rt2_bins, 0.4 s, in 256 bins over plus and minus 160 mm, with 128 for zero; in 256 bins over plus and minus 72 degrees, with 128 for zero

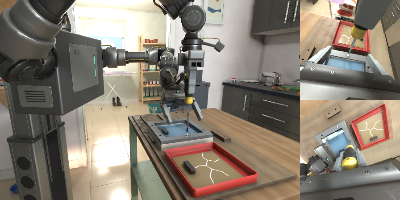R 532 -92 1119, 0 0 -100, 21 -98 0, 32. L 525 -75 1008, 32 -72 -61, -92 -40 0, 110. Base. Camera 474 -670 1216, -12 97 -23, 99 12 0

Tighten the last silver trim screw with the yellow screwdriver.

0 128 127 123 128 127 211 254 128 127 128 128 128 128 0 128 128 128
